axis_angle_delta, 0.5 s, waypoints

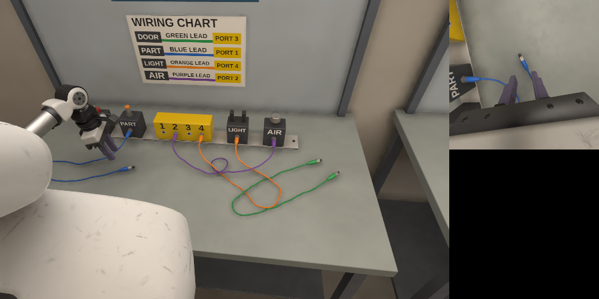R 697 202 90, 4 -20 -98, -99 -17 0, 30. Base. Camera 59 -272 762, 71 11 -70, 13 -99 -3

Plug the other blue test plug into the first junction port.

position: 0.1 -2.0 -7.5; rotation: 0.01 0.02 1.00 14.4
base: 0.0 0.0 0.0
